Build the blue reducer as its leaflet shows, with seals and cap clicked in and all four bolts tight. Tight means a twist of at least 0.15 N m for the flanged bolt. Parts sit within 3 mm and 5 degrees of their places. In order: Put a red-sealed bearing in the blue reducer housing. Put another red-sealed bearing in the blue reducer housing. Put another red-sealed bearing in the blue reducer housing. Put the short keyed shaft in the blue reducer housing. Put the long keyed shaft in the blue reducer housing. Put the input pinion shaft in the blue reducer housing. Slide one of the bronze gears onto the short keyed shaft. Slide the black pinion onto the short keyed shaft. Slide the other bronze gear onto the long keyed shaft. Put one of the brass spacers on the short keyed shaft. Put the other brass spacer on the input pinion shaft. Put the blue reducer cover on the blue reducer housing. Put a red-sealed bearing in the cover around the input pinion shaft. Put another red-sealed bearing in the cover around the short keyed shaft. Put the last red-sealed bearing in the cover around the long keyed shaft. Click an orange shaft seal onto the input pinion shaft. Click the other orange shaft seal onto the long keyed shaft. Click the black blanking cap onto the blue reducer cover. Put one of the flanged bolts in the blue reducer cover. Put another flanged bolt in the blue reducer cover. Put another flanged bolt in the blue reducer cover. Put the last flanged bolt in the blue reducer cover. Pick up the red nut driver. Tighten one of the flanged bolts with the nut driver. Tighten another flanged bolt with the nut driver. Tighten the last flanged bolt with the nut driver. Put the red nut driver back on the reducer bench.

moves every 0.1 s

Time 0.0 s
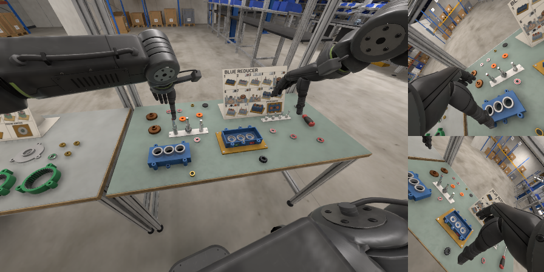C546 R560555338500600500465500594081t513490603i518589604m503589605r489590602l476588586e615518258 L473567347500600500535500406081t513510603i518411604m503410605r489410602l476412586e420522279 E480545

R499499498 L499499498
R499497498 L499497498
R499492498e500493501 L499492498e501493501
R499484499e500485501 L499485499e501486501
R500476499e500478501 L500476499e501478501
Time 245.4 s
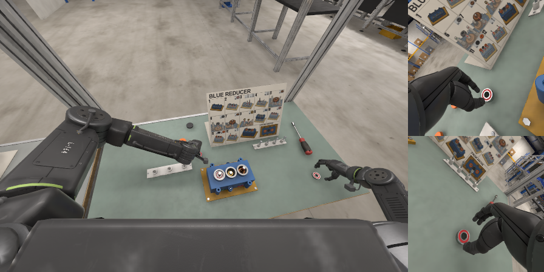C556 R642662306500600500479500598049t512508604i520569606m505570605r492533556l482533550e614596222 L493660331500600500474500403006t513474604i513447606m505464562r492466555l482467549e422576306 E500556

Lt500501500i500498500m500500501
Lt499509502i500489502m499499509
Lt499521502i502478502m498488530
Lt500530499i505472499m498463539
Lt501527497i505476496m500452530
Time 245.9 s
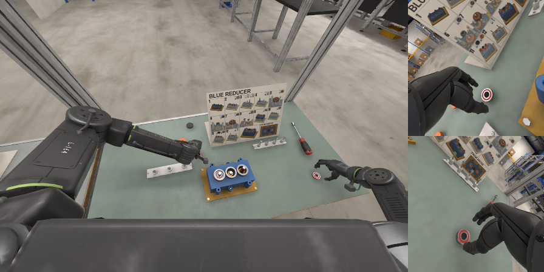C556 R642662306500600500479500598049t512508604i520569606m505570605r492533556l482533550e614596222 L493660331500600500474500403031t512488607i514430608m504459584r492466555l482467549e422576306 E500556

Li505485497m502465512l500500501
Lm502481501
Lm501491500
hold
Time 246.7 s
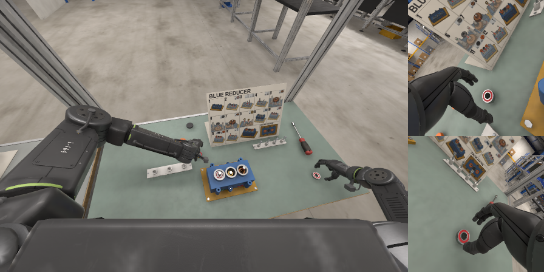C556 R642662306500600500479500598049t512508604i520569606m505570605r492533556l482533550e614596222 L493659333500600500474500403068t513502604i520422605m505421605r492466555l482467550e423575307 E500556

L502501510t499489500i500505500m500505500
L501505506t499495500i500504500m500505500
L500507503t500498500i500502500m500502500
L499505500t500494500i500504500m500504500r500500499l501500499
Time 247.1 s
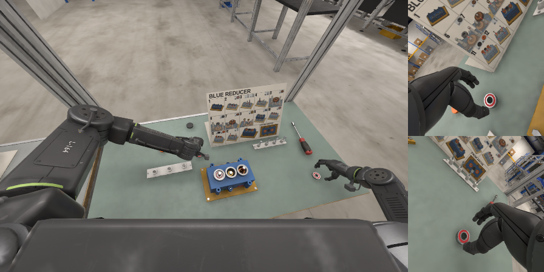C556 R642662306500600500479500598049t512508604i520569606m505570605r492533556l482533550e614596222 L494660335500600500474500403052t512493605i520429605m505428605r492466555l482467550e424575307 E500556

Lt500499500i500501500m500501500r500501500l501500500
Lt500495500i500503500m500503500l500500499
L499501499t500501500i500499500m500501500r500500501l500501500
Li500499500
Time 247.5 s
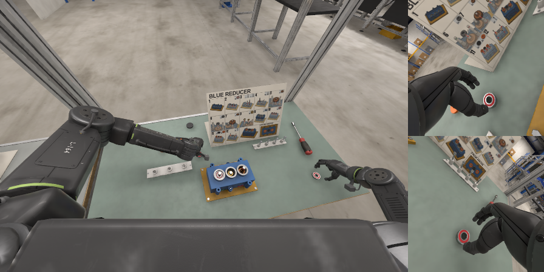C556 R642662306500600500479500598049t512508604i520569606m505570605r492533556l482533550e614596222 L494661335500600500474500403045t513489605i520432605m505431605r492467555l482467550e424576307 E500556

L499500499
hold
Lt500501500
L499504499
L500512499
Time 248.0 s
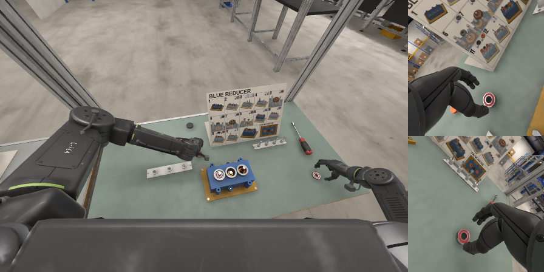C556 R642661306500600500479500598049t512508604i520569606m505570605r492533556l482533550e614596222 L494662335500600500474500403047t512491605i520430605m505431605r492466556l482468550e424576307 E500556

L500520499e508511498
L500523499e510513498
L499522498
L499518499
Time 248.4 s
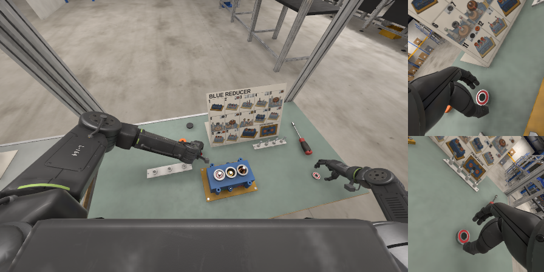C556 R642662306500600500479500598049t512508604i520569606m505570605r492533556l482533550e614596222 L494669335500600500474500403047t512491605i520430605m505431605r492466556l482468550e426580306 E500556

L499512499
L499507499
hold
hold
Lm500499500
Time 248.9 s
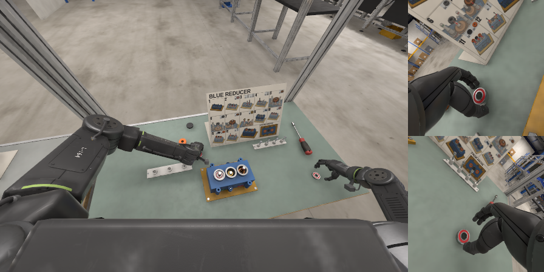C556 R642662306500600500479500598049t512508604i520569606m505570605r492533556l482533550e614596222 L494672335500600500474500403047t512491605i520430605m505431605r492466556l482468550e427583305 E500556

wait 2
L499499499
L499497499t500498500i500503500m500502500
Lt500492500i500508500m500508500
Lt500488500i500512500m500512500
Lt500492500i500508500m500508500
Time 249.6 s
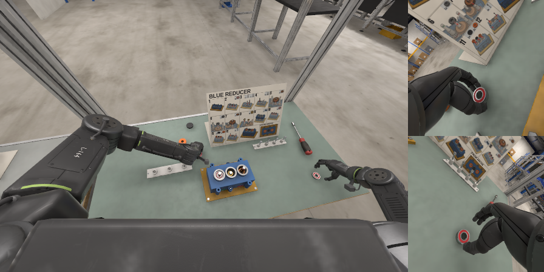C556 R642662306500600500479500598049t512508604i520569606m505570605r492533556l482533550e614596222 L494671335500600500474500403033t512484605i520438606m505438605r492466556l482468550e427582305 E500556

Lt501495499i500503499m500502499r500500499l500499500
L499496499t501491498i499503499m500502499r500500497l500499498
L499493499t501488497i499505498m500504498l501500498
L499486499i499506499l501500498
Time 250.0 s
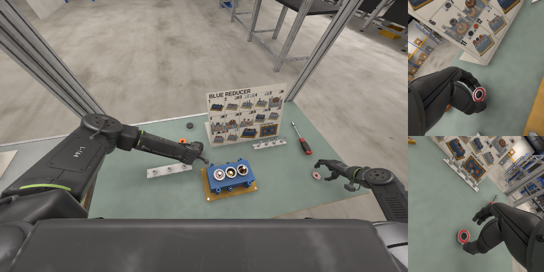C556 R642662306500600500479500598049t512508604i520569606m505570605r492533556l482533550e614596222 L494670335500600500474500403029t513481604i520439605m505440605r492466553l482467548e427582305 E500556

L499481499i499508499m500506499r500500498l501500498
L499478499m500506499r500500498
L499479499r500500498l500500498e497485505
L500485499t501489498i499506499r500500498l500500498
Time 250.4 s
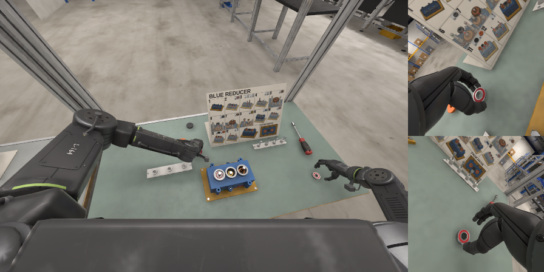C556 R642662306500600500479500598049t512508604i520569606m505570605r492533556l482533550e614596222 L494663335500600500474500403029t513482604i520440605m505441605r492466551l482467546e425578306 E500556

hold
Lt500488498r500500498l500499498
L499499499
hold
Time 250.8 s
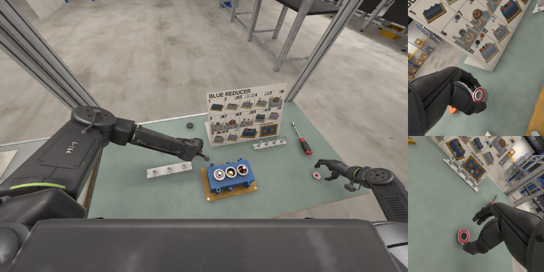C556 R642661306500600500479500598049t512508604i520569606m505570605r492533556l482533550e614596222 L494662335500600500474500403029t512482604i520440606m505440605r492466549l482466544e425576307 E500556

Lr500499499l500499499
L501494497500502500500t501490498i500505499m500504499
L505484493500505500500t501492499i500504499m500503499
L514474486500509500500t501493499r500499499
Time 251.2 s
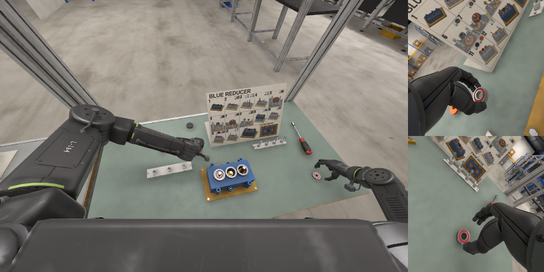C556 R642661306500600500479500598049t512508604i520569606m505570605r492533556l482533550e614596222 L495661335500600500472500404029t512482604i520440605m505440605r492466548l482465543e425575307 E500556

L524467476500514500500t500494499m500503499r499499500l500500501
L533465467500517500500i499503499m500502499e514481509
L540467461500519500500t500495499r500500501e522481511
L543470458500519500500r500500501l501501501e528483511
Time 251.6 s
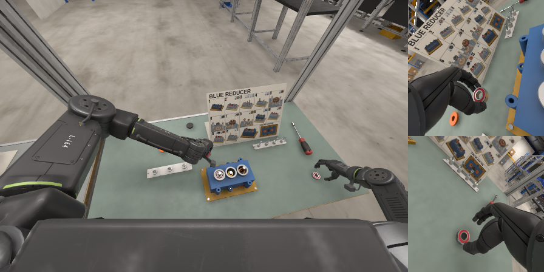C556 R642662306500600500479500598049t512508604i520569606m505570605r492533556l482533550e614596222 L506649324500600500454500411030t512483605i520440605m505440605r491465548l482465544e428570310 E500556

L544471458500519500500t501495499i500503500r500500501
L544473457500519500500r500500501e530494507
L544474457499519500500r500500501l500500501e529502504
L541480458499518500500e530504503
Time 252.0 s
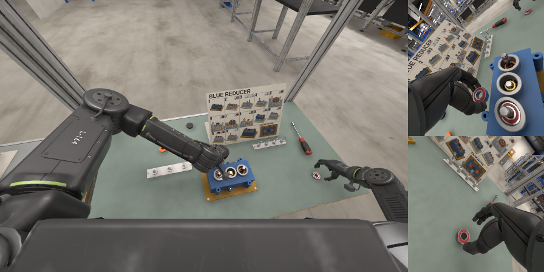C556 R642662306500600500479500598049t512508604i520569606m505570605r492533556l482533550e614596222 L521641311499600500436500423030t512483604i520440606m505440605r492465550l482466545e437567312 E500556

L537488463499516500500e530505502
L528498471500512499500m500501500r500500501e527507500
L517506482500508499500e518507499
L508508491500505499500
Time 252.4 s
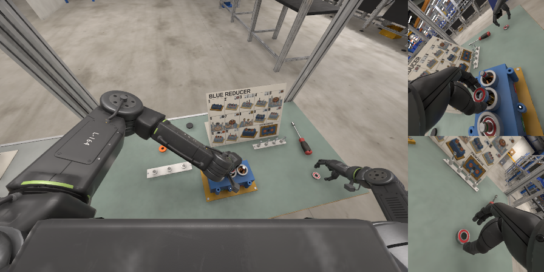C556 R642662306500600500479500598049t512508604i520569606m505570605r492533556l482533550e614596222 L530640302500600500427500432030t512482604i520440606m505440605r492465551l482466545e446569313 E500556

L502506496t500496499
hold
L499501499
hold
L499500499
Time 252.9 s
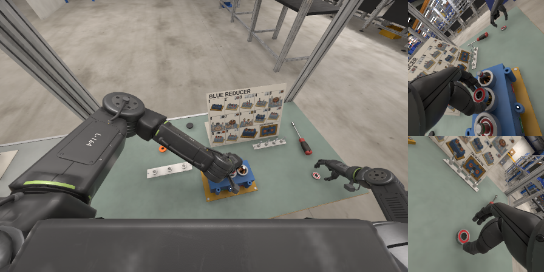C556 R642662306500600500479500598049t512508604i520569606m505570605r492533556l482533550e614596222 L530641302500600500426500433030t512483604i520440606m505440605r492465551l482466545e447570312 E500556

hold
hold
L498503498500500499500e497508498
L497506497500500498500e493512497
L497507498e493517495
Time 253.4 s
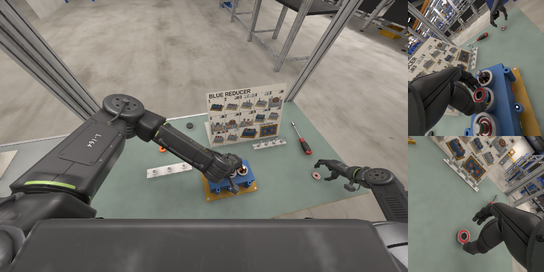C556 R642662306500600500479500598049t512508604i520569606m505570605r492533556l482533550e614596222 L530642301501600500426500433030t512483604i520440606m505440605r492465551l482466545e446572312 E500556

Le493516495
L498502499
hold
L499500499
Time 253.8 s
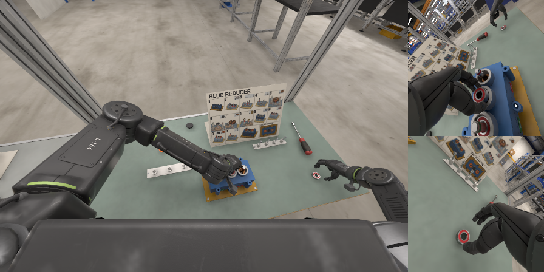C556 R642662306500600500479500598049t512508604i520569606m505570605r492533556l482533550e614596222 L530644301502600500426501433030t512483604i520440606m505440605r492465551l482466545e444576311 E500556

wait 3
L499500499
hold
L499501499
L499501499
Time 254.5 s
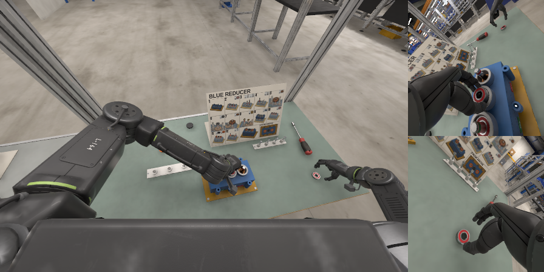C556 R642662306500600500479500598049t512508604i520569606m505570605r492533556l482533550e614596222 L530644301502600500426501433030t512483604i520440606m505440605r492465551l482466545e444576311 E500556

L499502499
hold
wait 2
Lt500498500i500501500
Lt500501500i500501500m500501500
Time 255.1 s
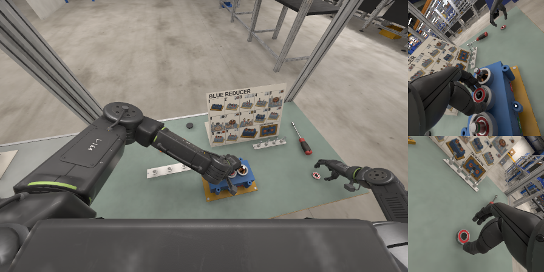C556 R642662306500600500479500598049t512508604i520569606m505570605r492533556l482533550e614596222 L530644301502600500426501433031t512483604i520440606m505440605r492465551l482466545e444576311 E500556

Li500499500m500499500
Lt500501500i500498500m500498500
Lt500502500i500497500m500497500
Lt500503500i500496500m500496500
